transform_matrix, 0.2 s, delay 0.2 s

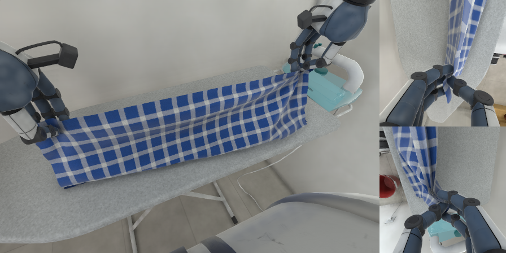R 478 -445 1038, 19 0 -98, 98 -4 19, 0, tips 0 -1 144, 23 0 145, 0 16 147, -23 3 143. L 502 115 1037, 21 0 -98, -98 1 -21, 0, tips 0 16 143, 23 9 142, 0 -1 146, -23 4 142. Camera 215 -30 1263, 61 -26 -75, -38 -92 0
right matrix: 0.036 0.981 0.191 0.478 0.999 -0.035 -0.004 -0.445 0.003 0.191 -0.982 1.038; gripper: 0.000; thumb: 0.000 -0.001 0.144; index: 0.023 0.000 0.145; middle: 0.000 0.016 0.147; ring: -0.023 0.003 0.143
left matrix: -0.015 -0.978 0.208 0.502 -1.000 0.015 -0.003 0.115 0.000 -0.208 -0.978 1.037; gripper: 0.000; thumb: 0.000 0.016 0.143; index: 0.023 0.009 0.142; middle: 0.000 -0.001 0.146; ring: -0.023 0.004 0.142

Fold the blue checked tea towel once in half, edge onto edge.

right matrix: 0.003 0.939 0.344 0.457 1.000 -0.003 -0.001 -0.450 0.000 0.344 -0.939 1.095; thumb: 0.000 0.015 0.135; index: 0.023 -0.005 0.142; middle: 0.000 0.003 0.143; ring: -0.023 0.002 0.143
left matrix: -0.002 -0.938 0.347 0.473 -1.000 0.004 0.004 0.111 -0.005 -0.347 -0.938 1.094; thumb: 0.000 0.006 0.139; middle: 0.000 0.009 0.142; ring: -0.023 0.004 0.143
